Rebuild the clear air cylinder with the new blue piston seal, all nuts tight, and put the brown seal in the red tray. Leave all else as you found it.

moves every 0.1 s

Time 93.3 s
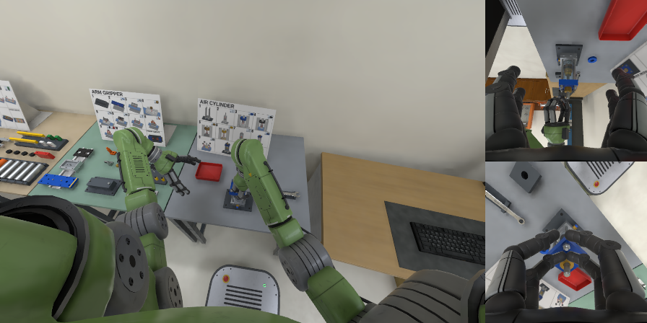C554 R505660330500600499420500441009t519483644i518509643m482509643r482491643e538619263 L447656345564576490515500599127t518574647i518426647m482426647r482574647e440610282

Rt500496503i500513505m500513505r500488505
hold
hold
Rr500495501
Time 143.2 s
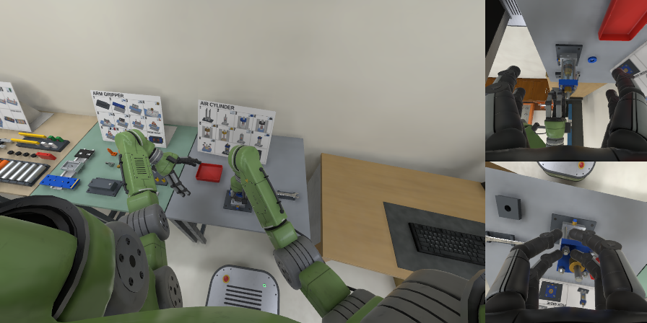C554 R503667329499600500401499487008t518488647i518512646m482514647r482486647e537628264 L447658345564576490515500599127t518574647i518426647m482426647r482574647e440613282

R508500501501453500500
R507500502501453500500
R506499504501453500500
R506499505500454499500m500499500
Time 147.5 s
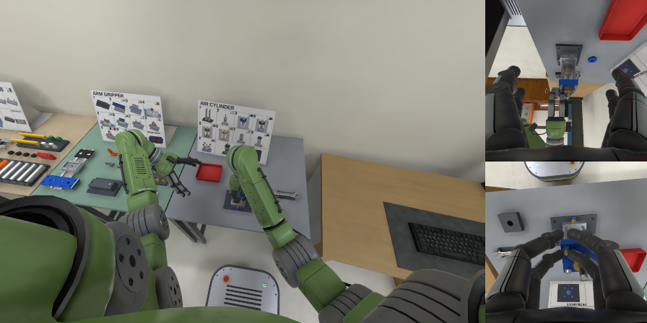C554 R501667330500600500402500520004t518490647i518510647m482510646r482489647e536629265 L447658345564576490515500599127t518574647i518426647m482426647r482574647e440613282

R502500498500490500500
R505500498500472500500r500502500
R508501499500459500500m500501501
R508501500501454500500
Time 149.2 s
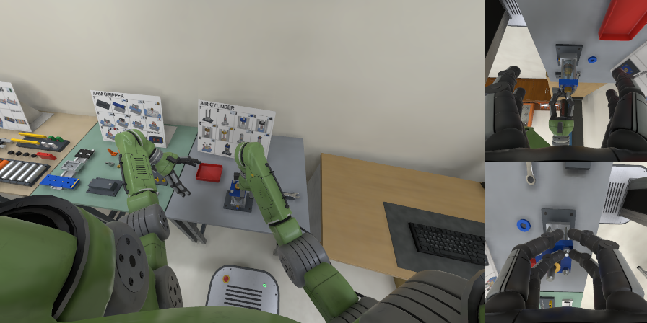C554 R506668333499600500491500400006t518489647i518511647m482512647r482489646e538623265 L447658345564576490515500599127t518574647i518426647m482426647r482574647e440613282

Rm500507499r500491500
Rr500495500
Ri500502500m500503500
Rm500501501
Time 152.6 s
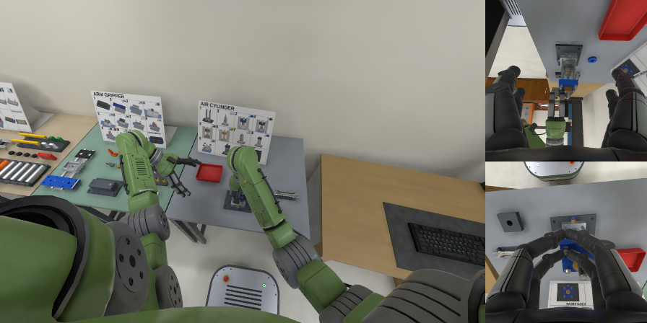C554 R501668330499600500402499520000t518494646i518505646m482508647r482490646e536630265 L447659345564576490515500599127t518574647i518426647m482426647r482574647e440614282

R505503498500481500500t500510495i500485492m500482492r500516493
R507503498500464500500t500511494i500483491m500481491r500518492
R509503499500455499500t500512494i500482490m500480490r500519491
R509503500500453499500t500513494i500481490m500479490r500520491
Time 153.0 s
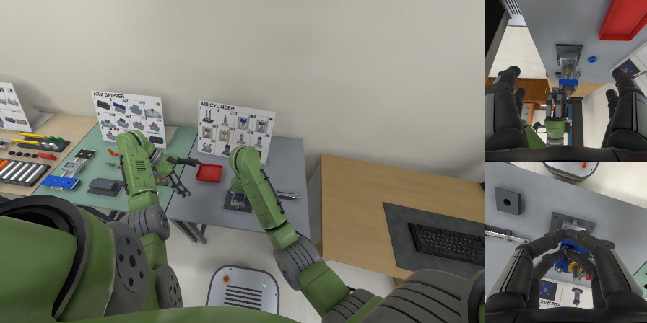C554 R503668330499600501402499478000t518494646i518505646m482508647r482490646e538629264 L447659346564576490515500599127t518574647i518426647m482426647r482574647e440614282

R509503501499453499500t500513493i500480489m500477488r500521490
R509503502499453499500t500514492i500479488m500476487r500521489
R508503503500453499500t500515492i500478487m500475486r500522488
R508503504500453499500t500516492i500476487m500474486r500523488
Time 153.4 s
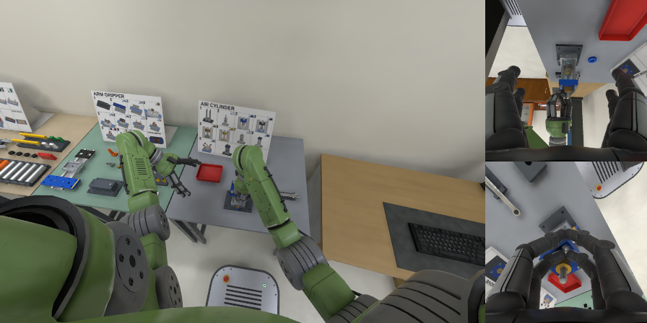C554 R505668331499600500437499423000t518494646i518505646m482507647r482491646e539626264 L448659345564576490515500599127t518574647i518426647m482426647r482574647e440614282

R507503505500453499500t500516492i500475486m500473485r500524487
R506503505500456499500t500517491i500474485m500472484r500526486
R505503503501472499500t500518490i500473484m500471483r500526485
R504503501501489499500t500519489i500472483m500470482r500528484
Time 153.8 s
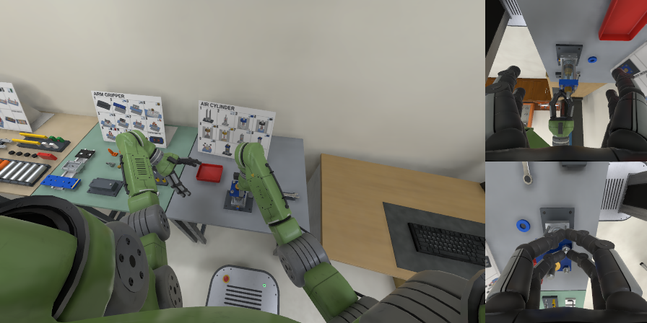C554 R506668334498600500488499401000t518494646i518504646m482507647r482491646e539623266 L448659346564576490515500599127t518574647i518426647m482426647r482574647e440614282

Rt500520489i500471482m500469481r500529483
Rt500521488i500470481m500468480r500530482
hold
R504499500t500513492i500480487m500477486r500522488
R504495500t500499498i500498497m500495496r500505497
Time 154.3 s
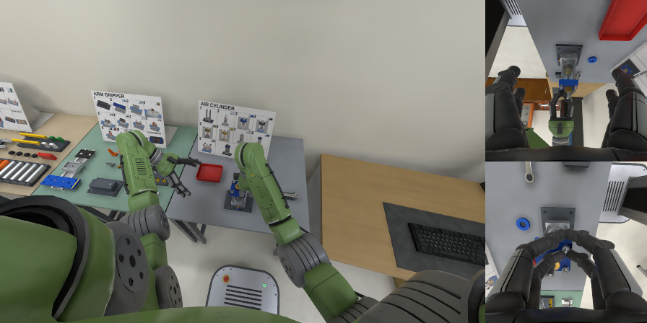C554 R506668333499600500490499400000t518494646i518504646m482508647r482491646e539623265 L448659346564576490515500599127t518574647i518426647m482426647r482574647e440614282

R504491500t500489500i500512500m500509499r500492500
R503489499501502499500t500489501i500514501m500511500r500489501
R501493496500515499500i500512502m500514502
R499497493500530500500t500496501m500506501r500494501
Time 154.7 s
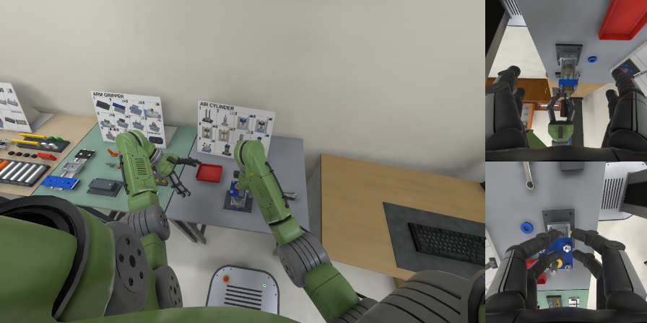C554 R506665333500600500476500403018t518483646i518517646m482518646r482483646e538622265 L447659345564576490515500599127t518574647i518426647m482426647r482574647e440614282

R498499493500538500500
R498500494500539500500
R497500495499538500500m500499500
R497500495499536500500
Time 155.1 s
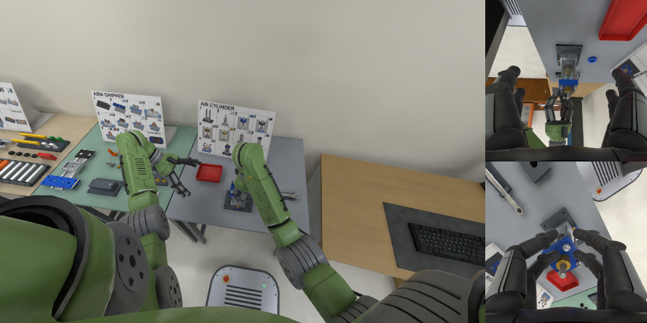C554 R505665331500600500429500430019t518482647i518518647m482518646r482482646e538625264 L447659345564576490515500599127t518574647i518426647m482426647r482574647e440614282

R499499497500523500500
R500499498500509500500
hold
hold
Ri500501500
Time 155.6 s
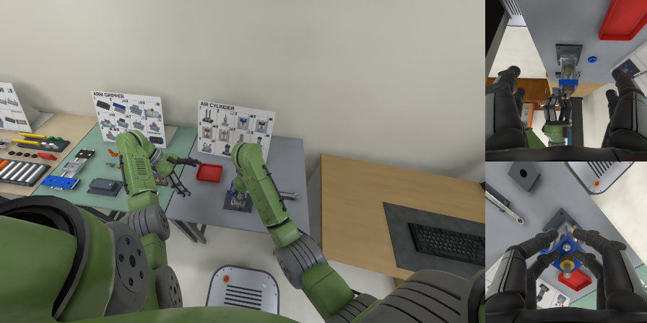C554 R505665330500600500420500441019t518482647i518518647m482518646r482482646e538625264 L447659345564576490515500599127t518574647i518426647m482426647r482574647e440614282

Rt500492503i500508503m500508503r500492503
Rt500474505i500526505m500526505r500474505
Rt500459503i500544503m500544503r500456503
Rt500455497i500547497m500547497r500454497
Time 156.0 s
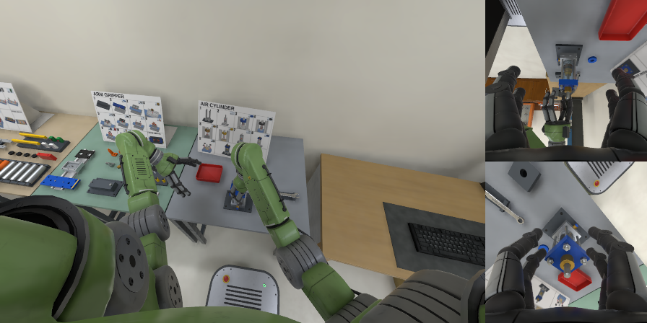C554 R505665330500600500420500440084t518450652i518550652m482550652r482450652e538625264 L447659345564576490515500599127t518574647i518426647m482426647r482574647e440614282

Rt500469495i500533495m500533495r500467495
Rt500483495
Rt500493498i500506498m500506498
hold
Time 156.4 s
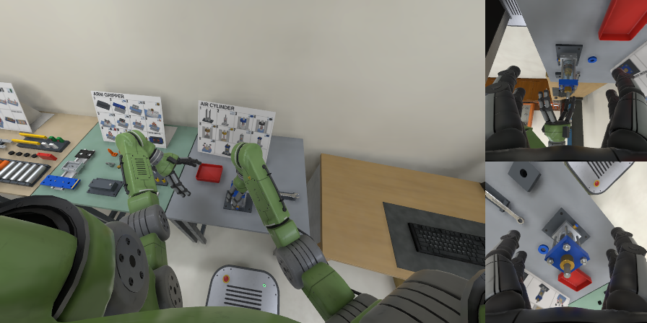C554 R505665330500600500420500440126t518425646i518573647m482574647r482426647e538625264 L447659345564576490515500599127t518574647i518426647m482426647r482574647e440614282

Rt500500501
Rt500507501i500498500m500497500r500503500
Rt500513500i500492500m500492500r500508500
Ri500489500m500489500r500511500
Rt500509499i500490499m500490499r500511499
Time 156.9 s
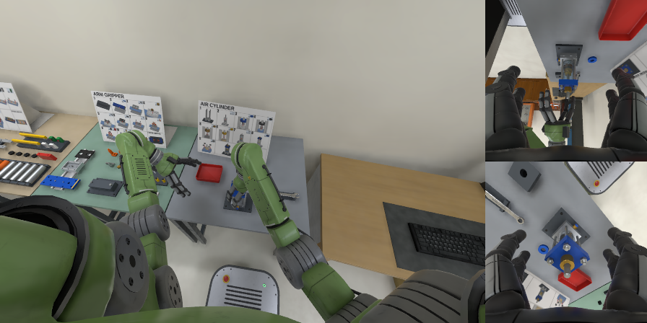C554 R505665330500600500420500440114t518436647i518566647m482566647r482434647e538625264 L447659345564576490515500599127t518574647i518426647m482426647r482574647e440614282

Rt500506499i500490499m500490499r500510499
Rt500506500i500490499m500489499r500511499
Rt500505500i500488500m500488500r500512500
Rt500506500i500488500m500487500r500513500
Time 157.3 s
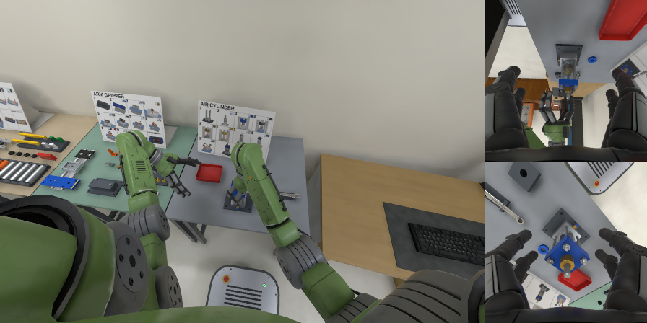C554 R505665330500600500420500440093t518444646i518553646m482553646r482448646e538625264 L447659345564576490515500599127t518574647i518426647m482426647r482574647e440614282

Rt500507500i500487496m500487495r500513495
Rt500508500i500488491m500488490r500512490
Rt500508500i500487485m500487485r500513485
Rt500508497i500489488m500489489r500511489
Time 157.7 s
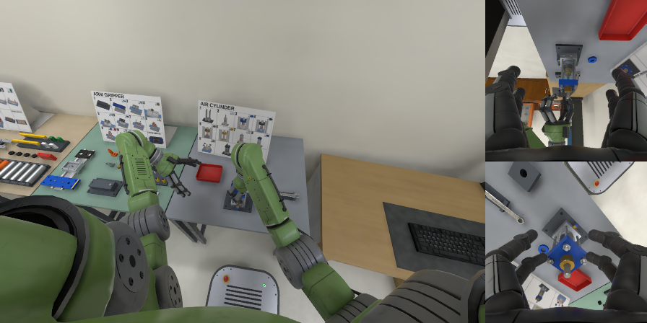C554 R505665330500600500420500440067t518453646i518536638m482535637r482465637e538625264 L447659345564576490515500599127t518574647i518426647m482426647r482574647e440614282

Rt500509493i500489493m500489494r500510494
Rt500509489i500490498m500490498r500510498
Rt500512487i500489499m500489499r500511499
Rt500510491i500489500r500511500
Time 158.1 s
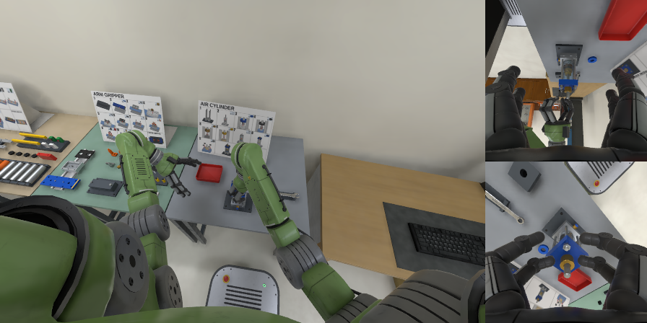C554 R505665330500600500420500440045t518464638i518525631m482524631r482475631e538625264 L447659345564576490515500599127t518574647i518426647m482426647r482574647e440614282

Rt500508495i500495500m500495500r500505500
Rt500506499i500495500m500496500r500504500
Rt500505500m500497500
Rt500507500
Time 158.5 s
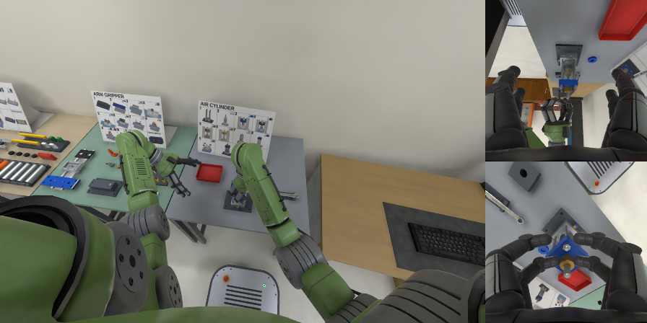C554 R505665330500600500420500440026t518474631i518517631m482517631r482483631e538625264 L447659345564576490515500599127t518574647i518426647m482426647r482574647e440614282

Rt500507500
Rt500506500
Rt500501500m500499500r500501500
Rt500504498i500493497m500493497r500507497
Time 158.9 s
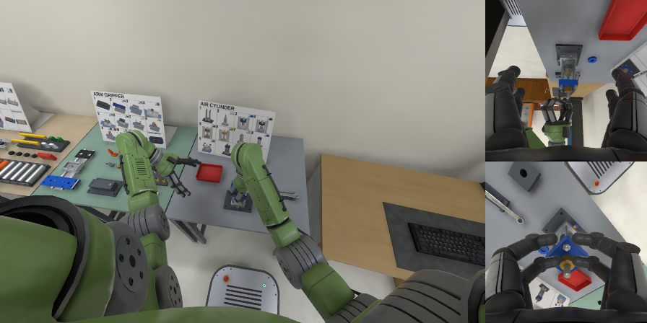C554 R505665330500600500420500440017t518482631i518515631m482516630r482484631e538625264 L447659345564576490515500599127t518574647i518426647m482426647r482574647e440614282

Rt500502500i500501500m500499500r500500499
Ri500501500m500501500r500499500
hold
Rm500502501r500498501
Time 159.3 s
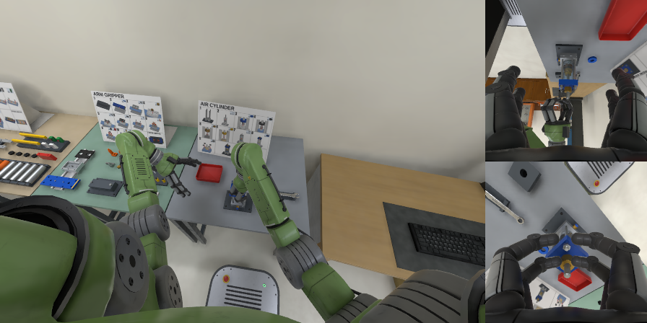C554 R505665330500600500420500440015t518484631i518515630m482515631r482485630e538625264 L447659345564576490515500599127t518574647i518426647m482426647r482574647e440614282

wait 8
R501500498
R501503498
R501506499
R501505499
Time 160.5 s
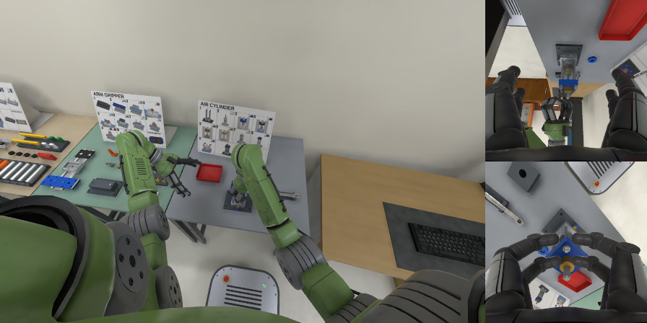C554 R505666330500600499420500440015t518484631i518515630m482515631r482485630e538626264 L447659345564576490515500599127t518574647i518426647m482426647r482574647e440614282

hold
hold
hold
R502500500501492500500
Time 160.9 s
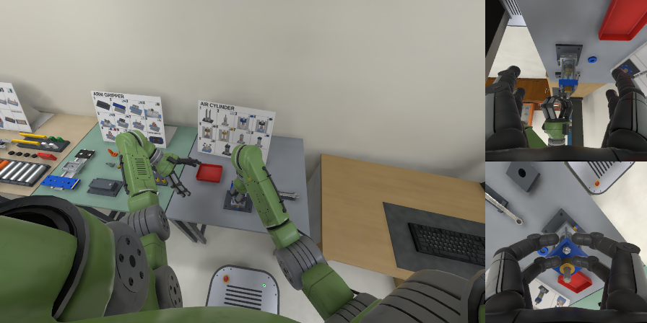C554 R505667330500600500420500440015t518484631i518515630m482515631r482485630e538627264 L447659345564576490515500599127t518574647i518426647m482426647r482574647e440614282

R503501501501483500500
R503501501500478500500
R503501501500478500500
R503501502500478500500
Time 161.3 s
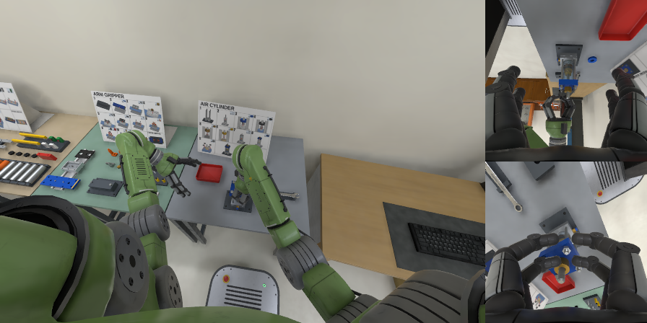C554 R505668331500600500439500421015t518484631i518515630m482515631r482485630e538626264 L447659345564576490515500599127t518574647i518426647m482426647r482574647e440614282

R503501502500478500500
R502501502500478501500
R503502501500479500500
R502501502501479500500
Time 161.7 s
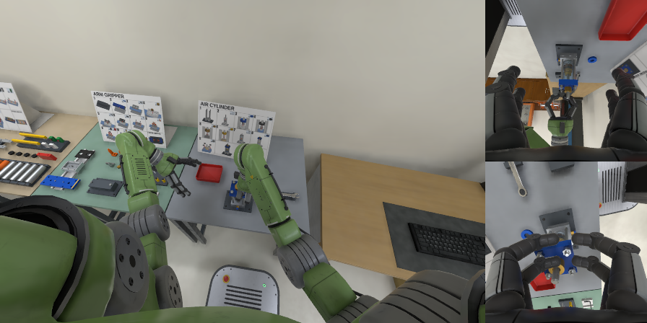C554 R506668332500600500466499406015t518484631i518515630m482515631r482485630e538625265 L447659345564576490515500599127t518574647i518426647m482426647r482574647e440614282

R501501502501480500500
R501501501500487500500
R501500500500495500500
R501499499
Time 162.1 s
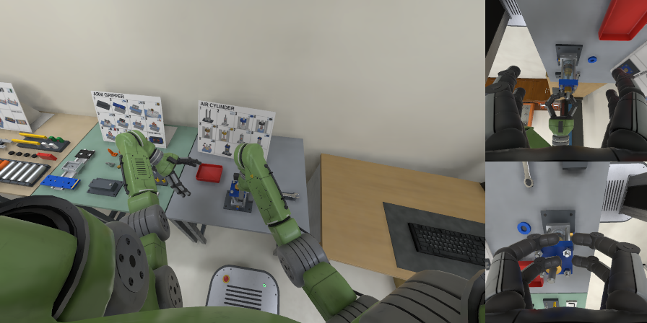C554 R506669333500600500485500401015t518484631i518515630m482515631r482485630e538624265 L447659345564576490515500599127t518574647i518426647m482426647r482574647e440614282

hold
R501499498500502500500
R500500496500511500500
R499501495500522500500
R498502494500528500500
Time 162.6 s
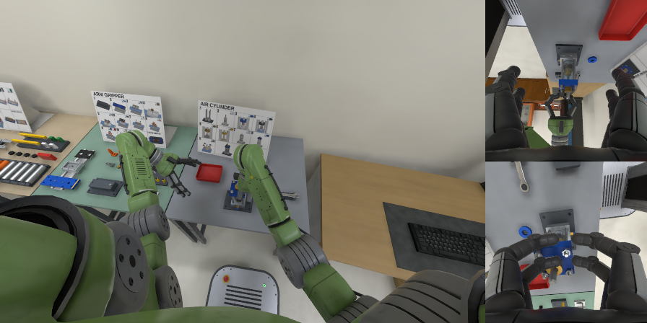C554 R506669333500600500475500403015t518484631i518515630m482515631r482485630e538625264 L447659345564576490515500599127t518574647i518426647m482426647r482574647e440614282

R498501495500528500500
R499501495500528500500
R499501495500528501500
R498502496500528501500
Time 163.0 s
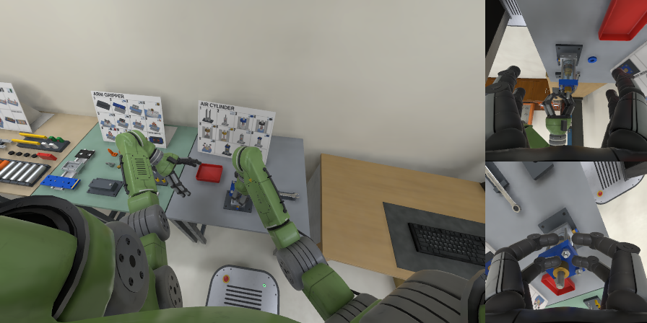C554 R505670331500600500435500424015t518484631i518515630m482515631r482485630e538627264 L447659345564576490515500599127t518574647i518426647m482426647r482574647e440614282

R498502496500528500500
R497501497500528500500
R497501496500528500500
R497501497500528500500
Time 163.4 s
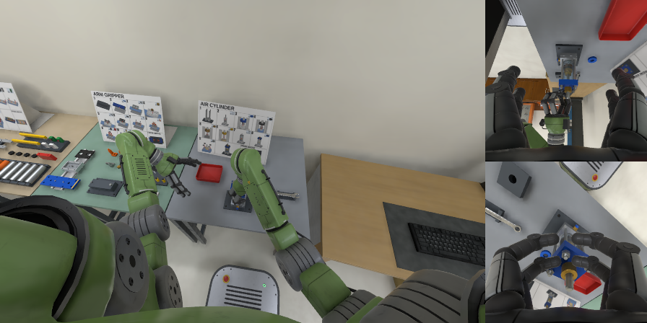C554 R504671330500600500410500456015t518484631i518515630m482515631r482485630e538630263 L447659345564576490515500599127t518574647i518426647m482426647r482574647e440614282

R497501497500527500500
R498500498500517500500
hold
hold
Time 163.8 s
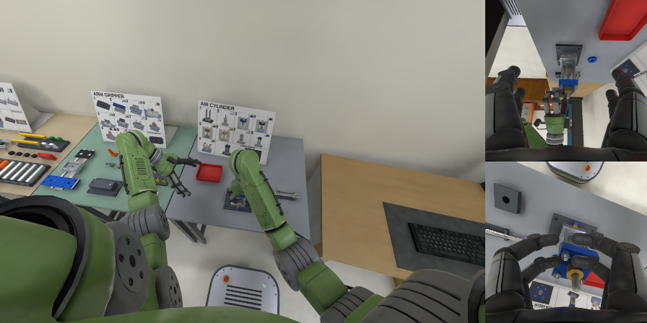C554 R502671329500600500402500480015t518484631i518515630m482515631r482485630e537631264 L447659345564576490515500599127t518574647i518426647m482426647r482574647e440614282

R500500499500510501500
R498501499500520501500
R497502499500524500500
R497502499500522500500
